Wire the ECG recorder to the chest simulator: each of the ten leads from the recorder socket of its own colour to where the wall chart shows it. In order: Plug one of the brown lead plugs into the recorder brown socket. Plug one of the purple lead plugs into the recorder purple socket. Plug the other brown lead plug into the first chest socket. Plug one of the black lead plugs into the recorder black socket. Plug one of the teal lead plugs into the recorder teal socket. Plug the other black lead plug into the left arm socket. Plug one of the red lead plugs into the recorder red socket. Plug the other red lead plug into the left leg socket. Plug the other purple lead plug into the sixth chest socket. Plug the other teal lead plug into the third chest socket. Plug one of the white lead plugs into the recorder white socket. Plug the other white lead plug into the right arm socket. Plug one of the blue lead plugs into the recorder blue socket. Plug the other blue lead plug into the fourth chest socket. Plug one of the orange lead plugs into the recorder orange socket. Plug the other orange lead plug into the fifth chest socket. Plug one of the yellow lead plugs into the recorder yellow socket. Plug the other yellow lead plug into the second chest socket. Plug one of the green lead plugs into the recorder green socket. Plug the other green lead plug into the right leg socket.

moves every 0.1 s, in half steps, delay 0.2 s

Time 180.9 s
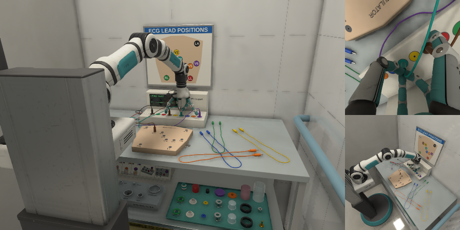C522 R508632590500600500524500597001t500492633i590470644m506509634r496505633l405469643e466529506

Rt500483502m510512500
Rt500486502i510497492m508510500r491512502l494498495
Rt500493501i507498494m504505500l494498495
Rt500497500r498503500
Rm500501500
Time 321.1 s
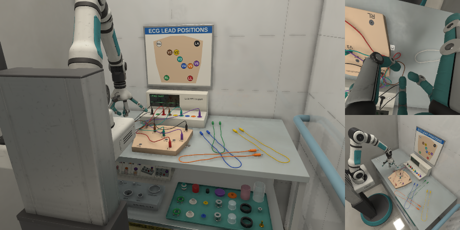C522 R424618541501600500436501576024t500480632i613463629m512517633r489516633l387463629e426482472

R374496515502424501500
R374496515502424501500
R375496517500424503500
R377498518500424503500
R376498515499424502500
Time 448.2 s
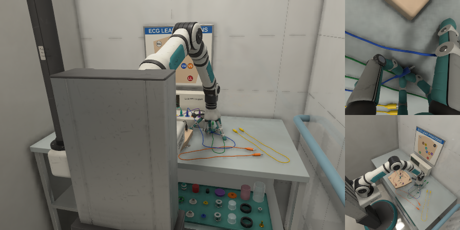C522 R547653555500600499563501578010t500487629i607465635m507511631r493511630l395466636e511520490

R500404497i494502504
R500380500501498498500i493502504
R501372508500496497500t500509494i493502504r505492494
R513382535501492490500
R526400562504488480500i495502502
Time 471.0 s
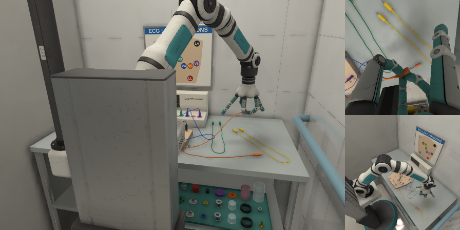C522 R581612522500600500526500403010t500488630i600468640m507511631r493511631l400468640e517497463

R486498562500414500500
R485500564500412500500t500508495m497491494
R485500564502414501500
R485498561502414501500
R486496559501414498500
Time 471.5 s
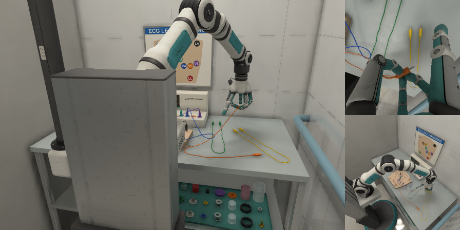C522 R578612539500600499588500452010t500488630i600468640m507511631r493511631l400468640e517504472

R485498561501414498500
R484498565500414497500
R484496574497416492500
R482494582496420483500
R476496593497426473500
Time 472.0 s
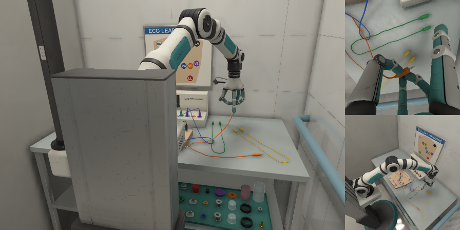C522 R574612557502600499595499530010t500488630i600468640m507511631r493511631l400468640e516513482

R472494600499432465500
R471492604503436460500r503490492
R473492606507440461500
R472492600510446467500
R470496587512454471500
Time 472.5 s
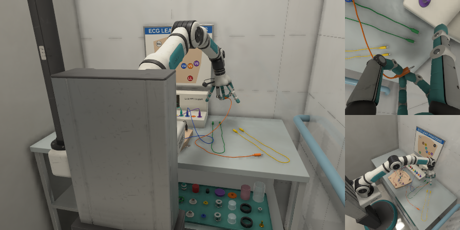C522 R568611583529596506554478581010t500487630i600468640m507511631r493511631l400468640e506521492

R470500566508470481500
R472506545505486491500
R486504522m498491493l501500500
hold
Rl502500501
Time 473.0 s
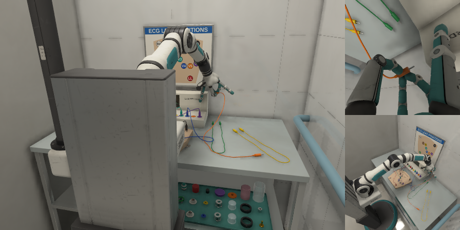C522 R561611603541589522523466591010t500487630i600468640m507511631r493511631l400468640e501526497

Rl504501502
Rl505502503
R500498497
R501498496m498490493l504501502
hold
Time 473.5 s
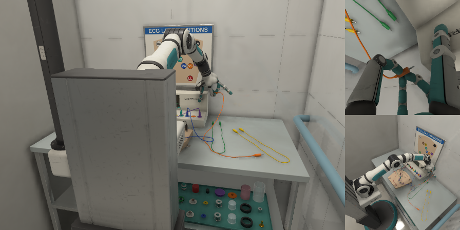C522 R561611603541588523523466591010t500487630i600468640m507511631r493511631l405469643e501526497

hold
R501498496500498500500l502501501
hold
hold
Ri504499497m503504499l494498496
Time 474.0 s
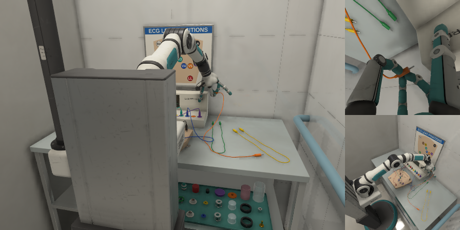C522 R561611603541588523523466591010t500487630i600468640m507511631r493511631l409470644e501525497

Rl492497495
Rm506507505l492497495
Rt500507495i504499497m502500503r503489492l492497494
Ri504499497m499495501l492497494
Ri504499497m498496500l492498494
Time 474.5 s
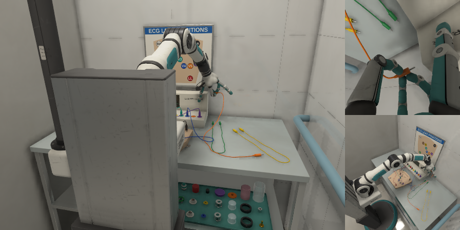C522 R561611603541588523523466591013t500488630i603467638m511516633r492511631l402468640e501525497

Ri504499497m497496500r505490491l492497494
Ri504499497m497496501l492498494
hold
hold
hold
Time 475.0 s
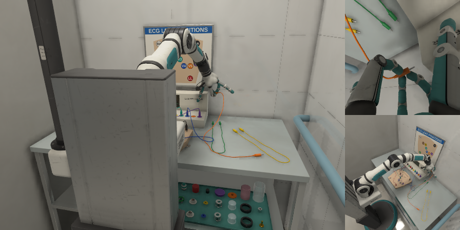C522 R561611603541588523523466591012t500488630i608465633m509514636r492510631l390464631e501525497

R489498498
R477498499
R473496498502500501500
R479494497502498504500
R484492497502498507500
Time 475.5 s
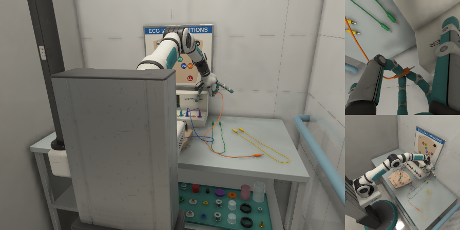C522 R558611603541588523523466591011t500488630i610465632m508513636r492511631l388464630e499524496

R490492497502496513500
R491490498504494514500
R492490501504494514500
R490490499502496513500
R491490498502496513500
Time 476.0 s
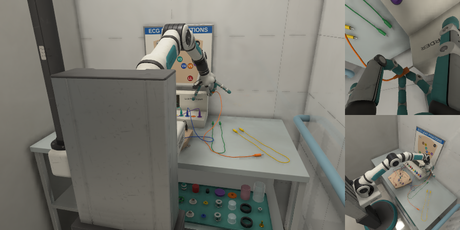C522 R554610603532591526523466591011t500488631i610465632m507514637r492510630l388464630e500521495

R491490498504494514500
R491492498504494514500
R491492498504496514500
R492492501504496514500
R490492502504494514500i503498497m504505504l500499499
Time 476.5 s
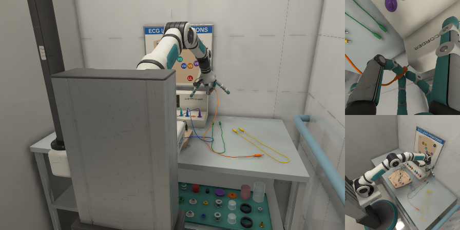C522 R552608603520593530523466591011t500488631i610465632m508512636r491510630l388464630e502520493

R489494501504494511500
R485496503503496508500i503499497l500500499
R485496503502498507500i503499496m502503503
R488492495i503499496m501502503
R493488481i504499496
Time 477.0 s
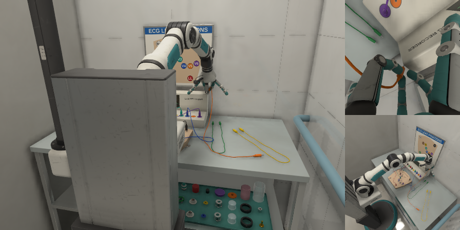C522 R548607604509594533523466591014t500488631i612463630m511516639r491510631l389464630e504520493

R484482454
R470480427497498500500
R453488404492498501500
R439502393484498500500
R425510391479496500500
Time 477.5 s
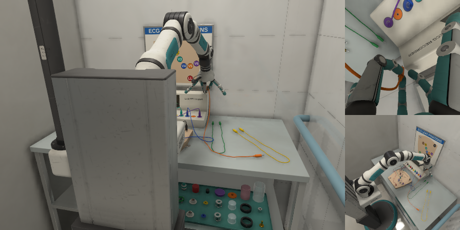C522 R543604593508594532522467592015t500488631i614463628m512518642r491511630l390464630e500505484

R421512405473494501500
R446516467472494499500
R476522534470494498500
R494532569472496499500
R497556558479498500500
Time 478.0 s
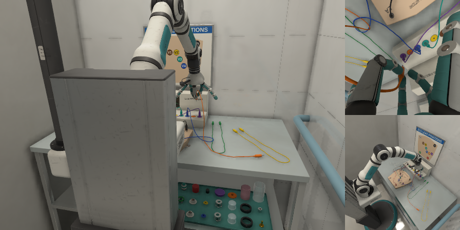C522 R527607574508599513518486597015t500488631i615463627m512518642r492511630l390464630e493501483

R500580537487498500500
R501580517
R500564503
R500536497500500500500
hold
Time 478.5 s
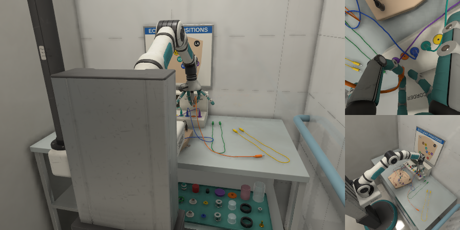C522 R526624585508600498516500599015t500488631i615463627m512518642r492511630l390464630e495521497

hold
hold
R501504498503500503500
R500508500503500505500
R500510500502500507500
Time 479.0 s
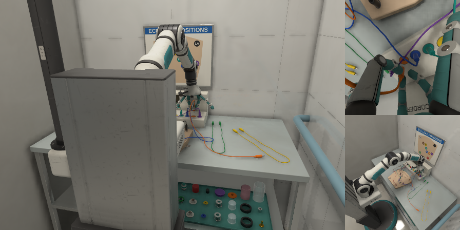C522 R526628585508600498516500599015t500488631i615463627m512518642r492511630l390464630e495522497

R502508501502500507500
hold
R500500497
hold
hold
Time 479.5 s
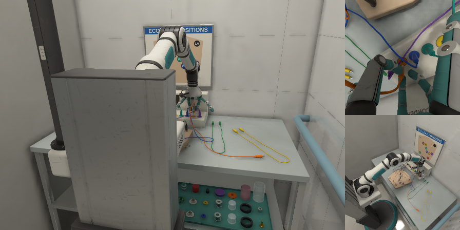C522 R526630586503600500516500599015t500488631i615463627m512518642r492511630l390464630e496524498

R500506494
R497514492
R498514493
R500508497
R501504498
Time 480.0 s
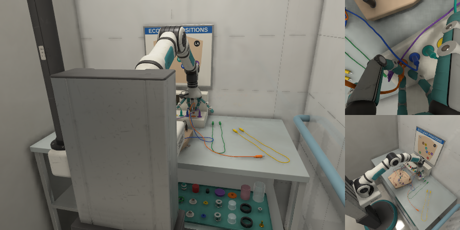C522 R525632585503600500516499599015t500488631i615463627m512518642r492511630l390464630e496524498

R500504497
R500506497
R500506497
hold
hold
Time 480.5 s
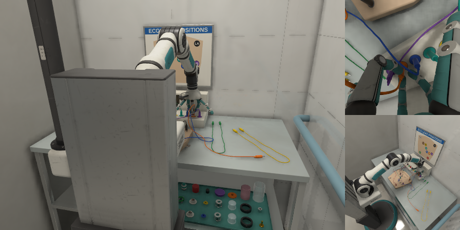C522 R525634585504600500516499599015t500488630i615463627m512518642r492511630l390464630e496525498

R500498500
R500492500
R500486500
R500480500
R500482500
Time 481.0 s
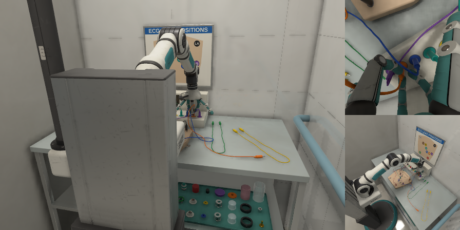C522 R525633585503600500516500599015t500488631i615463627m512518642r492511630l390464630e496524498

R500484500
R501490498
hold
hold
R501498498
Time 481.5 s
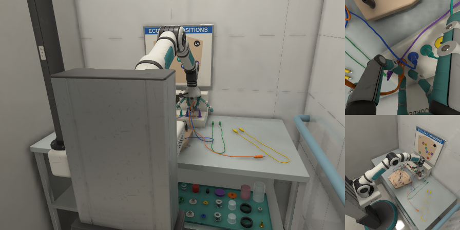C522 R525630586503600500516499599015t500488631i615463627m512518642r492511630l390464630e496523497

R501500498
R502506494
R503510490
R504510493
R501506496
R500506497
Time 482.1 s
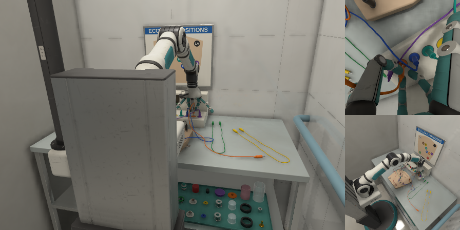C522 R526632585503600500516499599015t500488631i615463627m512518642r492511630l390464630e496524498

R500504497
R500504497
R500504497
R500504497
hold
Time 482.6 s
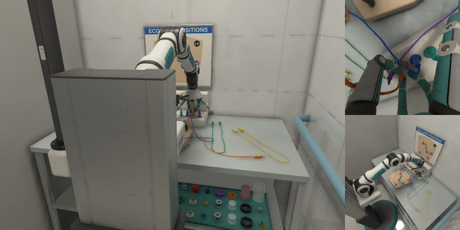C522 R526634585503600500516499599015t500488630i615463627m512518642r492511630l390464630e496524498

hold
R500502497500500503500
R498504499
R498506499499500504500
R498506499499500504500
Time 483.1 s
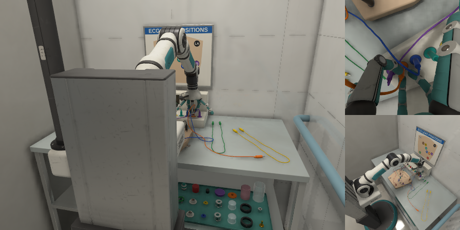C522 R525634585503600500516499599015t500488630i615463627m512518642r492511630l390464630e497525498

R500506497500500503500
R498506499
R498504499500500503500
hold
hold
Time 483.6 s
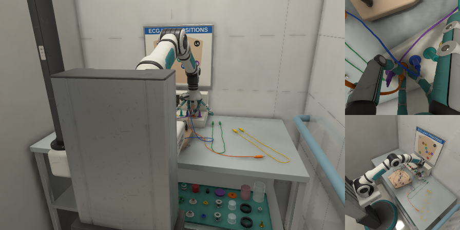C522 R525635585501600500516500599015t500488630i615463627m512518642r492511630l390464630e497526498

R500502497
Rt500497503i499500501m496494491r500501503l501500502
Rt500493503m498497490r497504503
R501502496t500492504i499500501m499498493r497505504l501500501
Rt500493502i499500501m501501497r497505502l498499498
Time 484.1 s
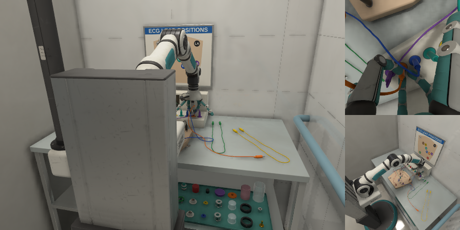C522 R525635585500600500516500599014t500486632i614463628m509513635r491512632l389464631e497527499

R503496497t500495501r499502500
R501488498r500500499l498499498
R503480497t500499500l499500499
R503474497t500501500l499500500
R503474497t500503499
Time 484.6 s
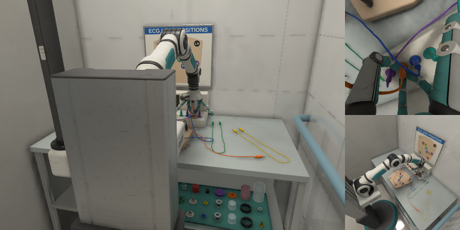C522 R525634585500600500516500599022t500478634i613463629m510514633r489515633l388463629e497525498

R503484497t500503499
hold
hold
Rt500501500
R500496497t500502500m499499500r501498500
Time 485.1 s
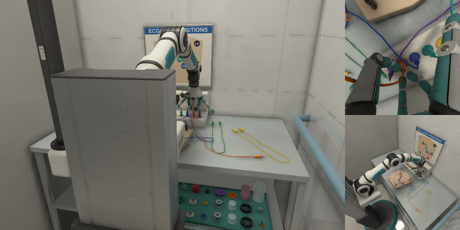C522 R526631585500600500516500599020t500482633i613463629m510514633r489515633l387463629e497524497

Rt500505500m497496500r503496500
Rt500505500r503496500
Rt500505500m497496500r503496500
Rt500505500m497496500r503496500
Rt500505500m497496500r503496500
Rt500505500m497496500r503496500
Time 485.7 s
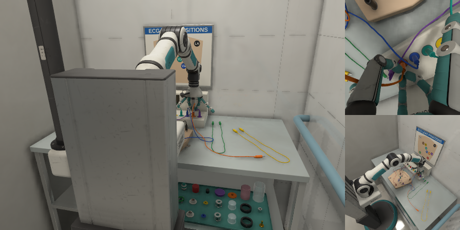C522 R526630585500600500516500599009t500488633i613463629m507510633r492511633l387463629e497524497

Rt500505500m496495501r504495500
Rt500499500m499500499r505494501
Rt500499499r506494500
R500502497t500504497m496495496r504496495
R500506497t500511493i497501503m493491493r505494491l503501502
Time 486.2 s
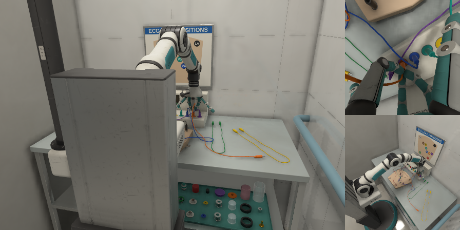C522 R526630585500600500516500599002t500491634i613463629m506508635r495506636l387463629e497524497

R500508497t500516488i494502505m490487489r507491487l506502505
R500514497t500517486i493503507m489485486r509488486l506502505
R500520497i494502505l506502505
R501524496i494502505l506502505
R500524494i494502505l506502505
